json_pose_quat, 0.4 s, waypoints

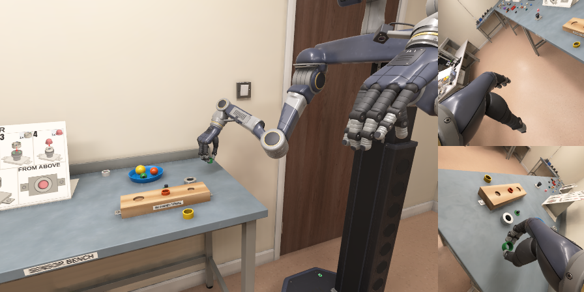R 462 -351 79, 0 0 -100, 92 38 0, 18, tips 15 29 124, 24 61 125, 7 62 125, -10 43 56, -22 42 51. L 395 337 334, 0 0 -100, -100 0 0, 96, tips 15 12 123, 21 -106 124, 4 -106 125, -13 -107 122, -28 -104 102. Base. Camera 780 612 439, -34 -90 -29, -93 36 -2
{"right": {"position": [0.462, -0.351, 0.079], "rotation": [0.001, 0.555, 0.832, 0.000], "gripper": 0.018, "thumb": [0.015, 0.029, 0.124], "index": [0.024, 0.061, 0.125], "middle": [0.007, 0.062, 0.125], "ring": [-0.010, 0.043, 0.056], "little": [-0.022, 0.042, 0.051]}, "left": {"position": [0.395, 0.337, 0.334], "rotation": [0.001, 0.707, -0.707, 0.000], "gripper": 0.096, "thumb": [0.015, 0.012, 0.123], "index": [0.021, -0.106, 0.124], "middle": [0.004, -0.106, 0.125], "ring": [-0.013, -0.107, 0.122], "little": [-0.028, -0.104, 0.102]}, "base": [0.000, 0.000, 0.000]}

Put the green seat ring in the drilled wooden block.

{"right": {"position": [0.487, -0.319, 0.096], "rotation": [0.001, 0.521, 0.853, -0.001], "gripper": 0.003, "thumb": [0.016, 0.038, 0.122], "index": [0.023, 0.056, 0.124], "middle": [0.006, 0.057, 0.123], "little": [-0.021, 0.041, 0.052]}, "left": {"rotation": [0.002, 0.707, -0.707, 0.000]}}
